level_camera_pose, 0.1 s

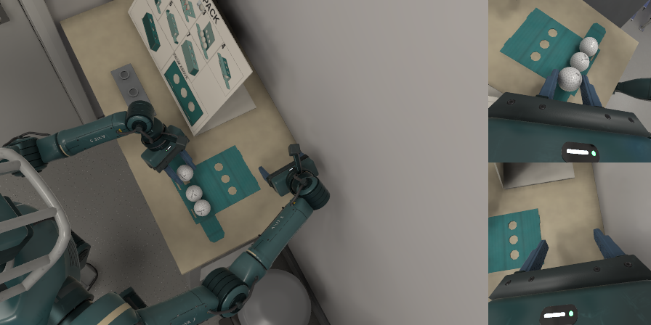R 209 1428 438, -26 77 59, 86 -10 51, 88. L -35 1425 402, 49 77 -41, -64 0 -77, 41. Base. Camera 1478, 8 95 29, 100 -8 0
R552857359474577559586490551088 L491856351549577459436500423041 B500500500

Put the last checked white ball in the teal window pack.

L491858350549577459436500423035
